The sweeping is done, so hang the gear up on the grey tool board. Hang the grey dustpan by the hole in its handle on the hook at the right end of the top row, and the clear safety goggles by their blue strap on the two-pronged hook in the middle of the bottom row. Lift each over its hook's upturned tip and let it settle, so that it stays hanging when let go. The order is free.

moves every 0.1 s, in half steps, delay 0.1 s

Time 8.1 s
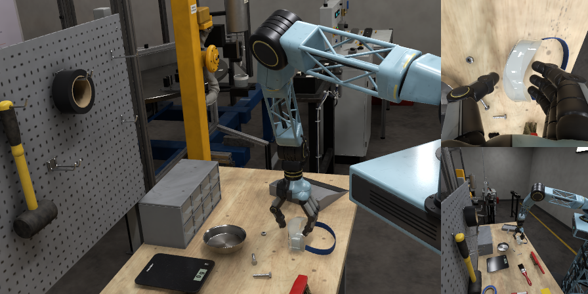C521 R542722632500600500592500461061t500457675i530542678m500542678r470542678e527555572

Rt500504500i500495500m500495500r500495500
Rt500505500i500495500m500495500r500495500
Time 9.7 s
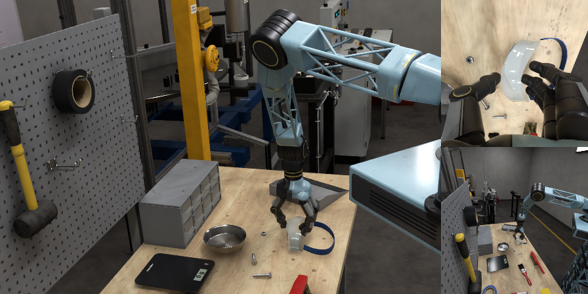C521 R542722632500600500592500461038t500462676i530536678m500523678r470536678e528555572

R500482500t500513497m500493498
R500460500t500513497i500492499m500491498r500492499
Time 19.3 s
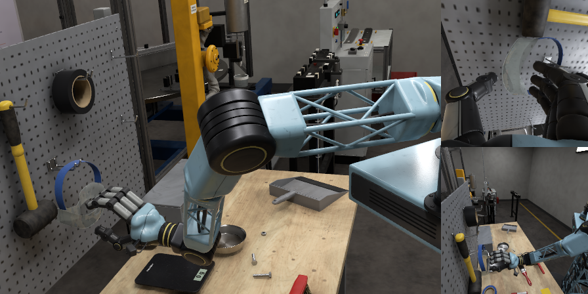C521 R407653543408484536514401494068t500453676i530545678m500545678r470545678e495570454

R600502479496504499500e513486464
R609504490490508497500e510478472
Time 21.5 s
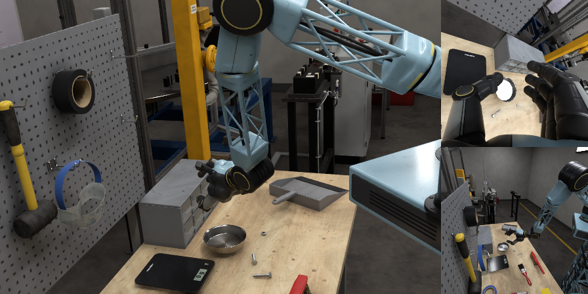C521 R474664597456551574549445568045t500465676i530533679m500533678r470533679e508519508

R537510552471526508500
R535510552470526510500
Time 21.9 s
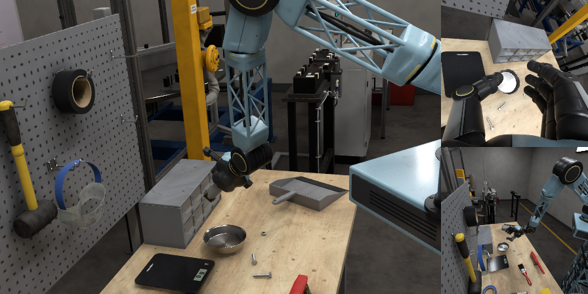C521 R481666606464562570563461567044t500465676i530533679m500533678r470533679e514514519

R536510554472528509500
R537512552472528509500e540486564
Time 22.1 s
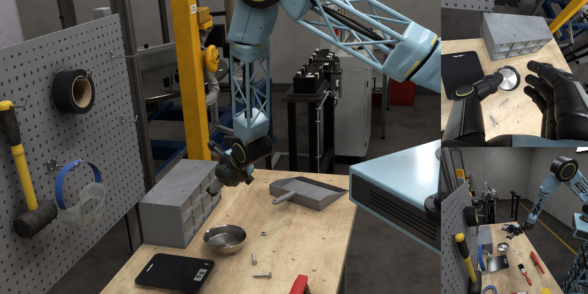C521 R485668614470569566573472563044t500465676i530533679m500533678r470533679e520511531

R534512554472528511500e542488564
R536512554472528509500e543492567
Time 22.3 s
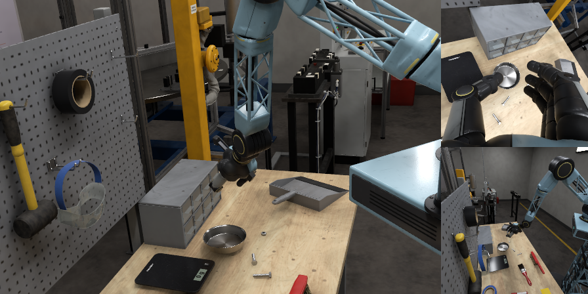C521 R489669619474574562580480557044t500465676i530533679m500533678r470533679e524510537

R538512557474528509500e545494567
R538512555474528509500
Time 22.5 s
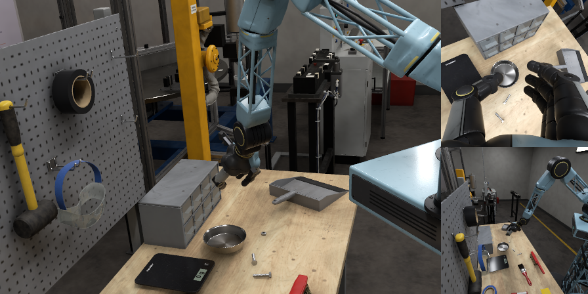C521 R492671623477578558584486552044t500465676i530533679m500533678r470533679e526510540

R538514555474530509500
R536514556474530509500
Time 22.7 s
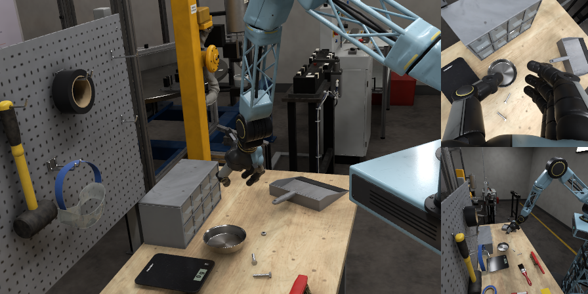C521 R496672629480582554590493544044t500465676i530533679m500533678r470533679e530510547

R536516556472530509500
R538514557474530509500
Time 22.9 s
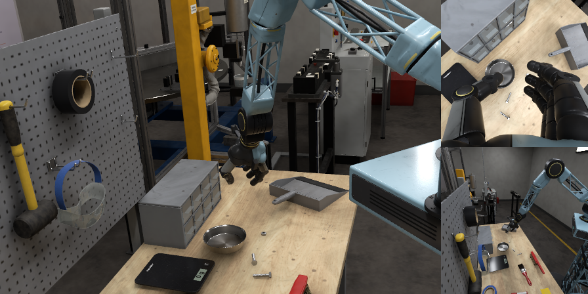C521 R500674634483586548594500534044t500465676i530533679m500533678r470533679e534511553

R540514557475530507500
R540516557475530507500
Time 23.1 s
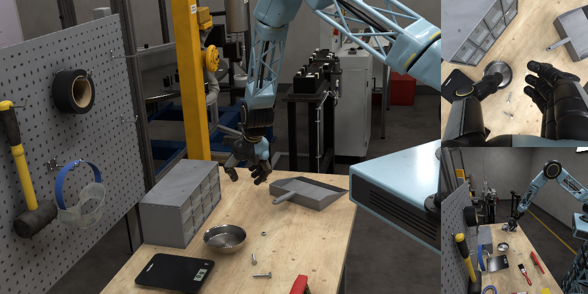C521 R505676642485590540598507520044t500465676i530533679m500533678r470533679e539513560

R537518559475530507500
R539518559476530505500
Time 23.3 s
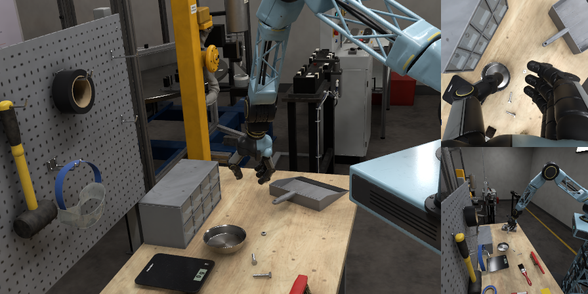C521 R509678648487593533599511508044t500465676i530533679m500533678r470533679e540517565

R541518560476530505500
R541518560477532506500
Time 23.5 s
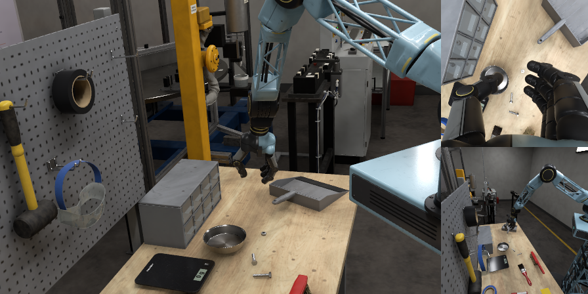C521 R513680654489596526599513497044t500465676i530533679m500533678r470533679e541521568

R540518562477532506500
R542520562478532504500
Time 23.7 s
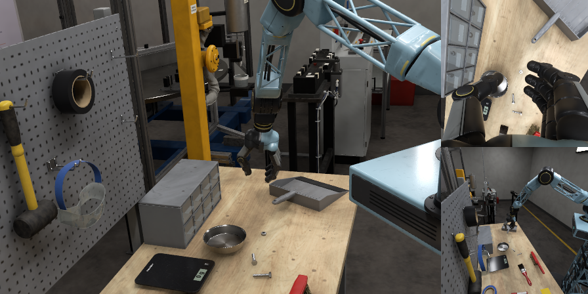C521 R516681658489597521598514487044t500465676i530533679m500533678r470533679e541524570

R542520562478532504500
R540522562478534504500
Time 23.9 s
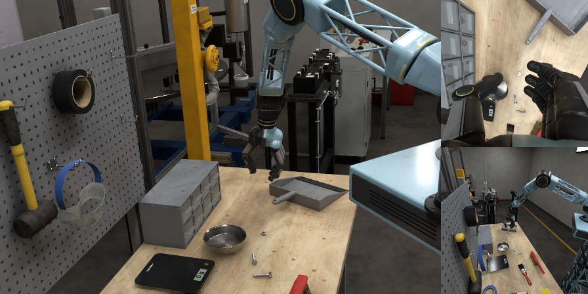C521 R521684666490599513595513471044t500465676i530533679m500533678r470533679e543533577

R544522565479534502500
R546524565479532502500
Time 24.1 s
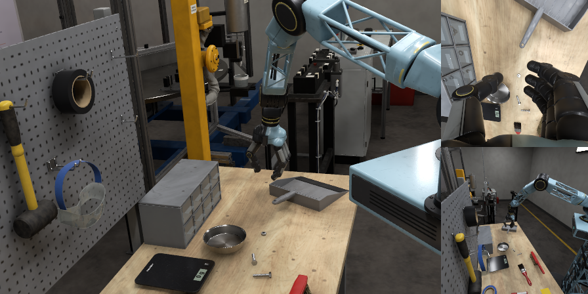C521 R525686671490599508592512462044t500465676i530533679m500533678r470533679e544536580

R544524565479532502500
R544528565480534503500
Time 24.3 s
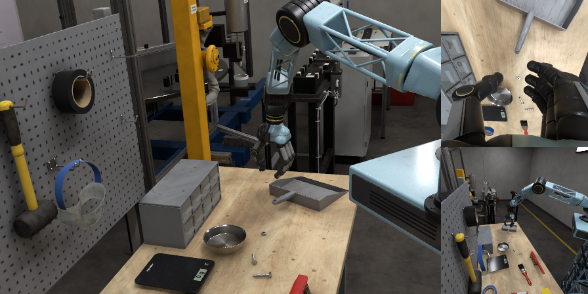C521 R530689679490599499585508448044t500465676i530533679m500533678r470533679e549549588

R541542560481532501500
R537560552483528501500
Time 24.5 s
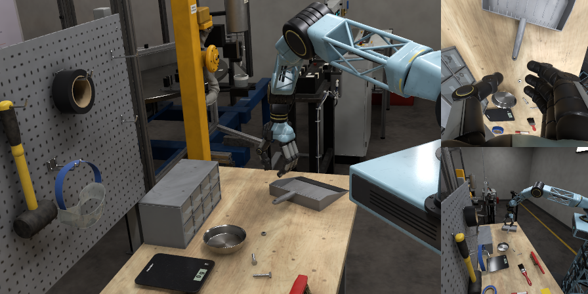C521 R535692685489599493578504437044t500465676i530533679m500533678r470533679e554560594

R526576539489520501500
R516580525493512502500
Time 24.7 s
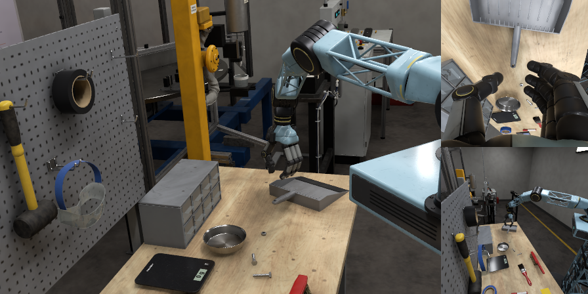C521 R538700689489599489573500431044t500465676i530533679m500533678r470533679e559573598

R505568510
R503548503
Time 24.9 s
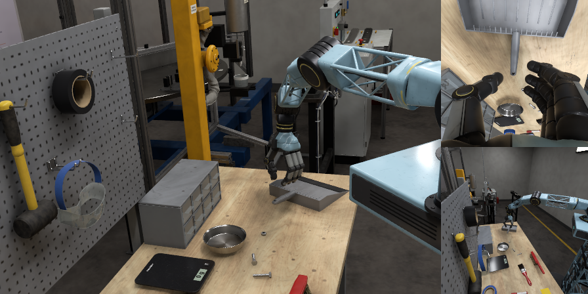C521 R539706690488598487571499430044t500465676i530533679m500533678r470533679e561578599

R499524502
hold
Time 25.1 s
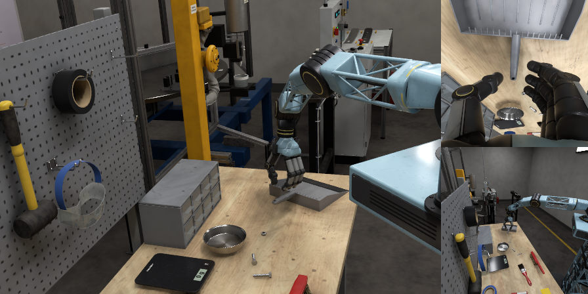C521 R539711691488598487571500430044t500465676i530533679m500533678r470533679e564585600

hold
hold
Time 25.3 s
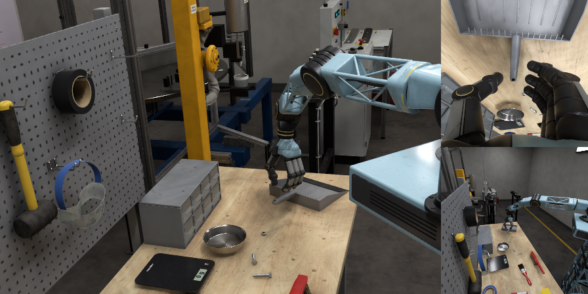C521 R539711691488598488571500430044t500465676i530533679m500533678r470533679e564585600

R499518502500502500500
R500538506
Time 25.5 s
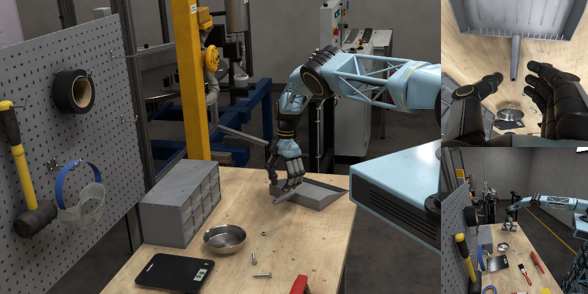C521 R539711691488598488571500430044t500465676i530533679m500533678r470533679e564586600

R502556507500502500500
R501558504t500503499i500497499m500499500r500497499
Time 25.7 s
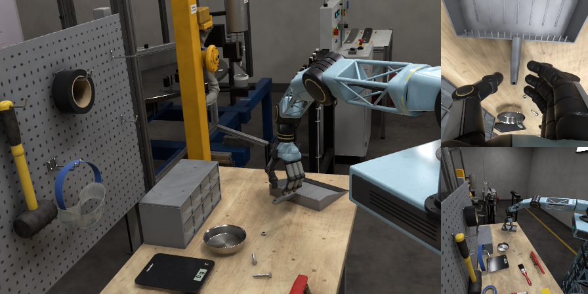C521 R539716692488598487571500429044t500465676i530533679m500533678r470533679e565590600

R500552500502502501500t500501499i500499499m500500501r500499499
R500540500t500507498i500496499m500497499r500496499
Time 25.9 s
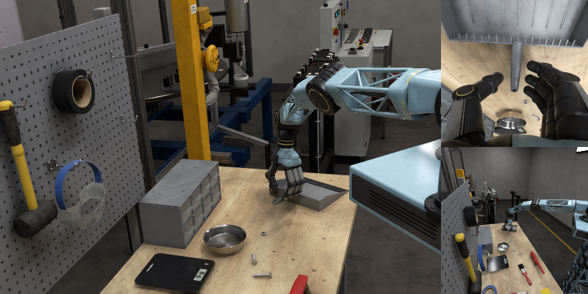C521 R539722692488598487570500429043t500466676i530532678m500532678r470532678e567597600

R499522502t500501500i500499500m500499500r500499500
hold
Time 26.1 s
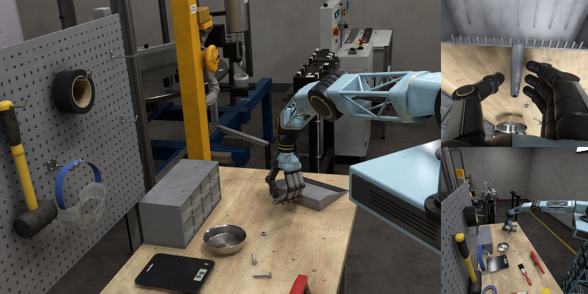C521 R539726692488599488570500428039t500469675i530530678m500531678r470530678e569603600

Rt500507498i500496499m500495499r500496499
Rt500500501i500499500m500499500r500499500
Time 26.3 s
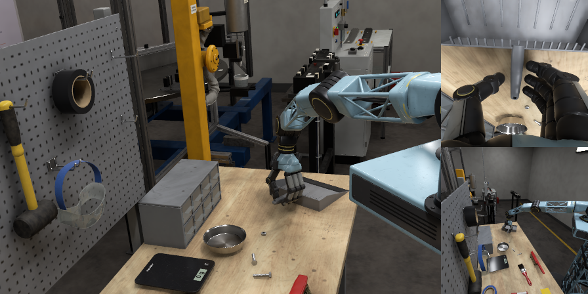C521 R539726692488599488570500428040t500468675i530530678m500531678r470530678e569603600

Rt500503501i500497501m500496501r500497501
Rt500502501i500497501m500496501r500497501
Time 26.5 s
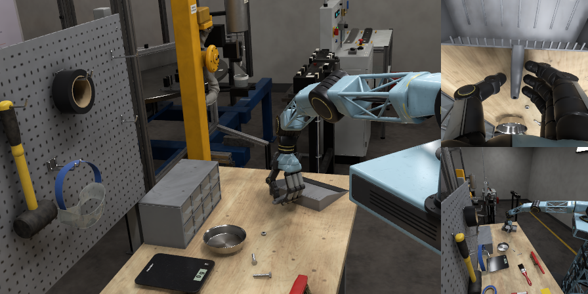C521 R539726692488599488570500428035t500470675i530529677m500529678r470529677e569603600

Rt500504500i500496500m500495500r500496500
Rt500505500i500495500m500494500r500495500
